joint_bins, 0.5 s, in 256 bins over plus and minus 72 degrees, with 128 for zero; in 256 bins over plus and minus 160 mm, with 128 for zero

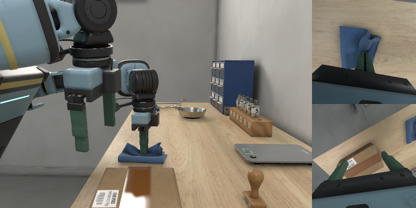R joints 147 60 -94 93 -67 102 -129, 501 -348 163, 0 18 -98, 23 96 17, 100. L joints 131 4 -97 69 100 -90 55, 564 -10 24, 1 5 -100, 16 99 5, 3. Torso joints 354. Camera 617 -847 286, -2 99 -15, 100 2 1

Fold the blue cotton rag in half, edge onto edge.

128 128 128 128 128 128 128 233 126 132 129 131 128 131 128 10 128
